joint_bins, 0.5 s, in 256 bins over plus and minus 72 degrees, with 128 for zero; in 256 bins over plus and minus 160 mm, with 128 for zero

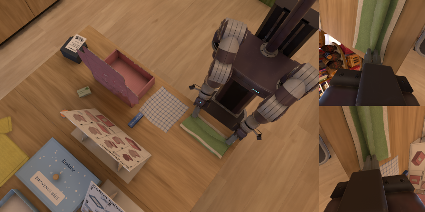R joints -21 43 61 104 5 -67 -74, 351 -98 28, 62 15 -77, 78 -3 63, 4. L joints -9 38 68 100 -2 -66 -78, 352 135 27, 62 -13 -77, -78 -7 -62, 8. Torso joints 808. Base. Camera 873 13 1355, -30 -21 -93, -64 77 4

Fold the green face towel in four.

129 127 127 128 127 129 127 52 128 127 127 128 128 129 127 59 128 128 128 128
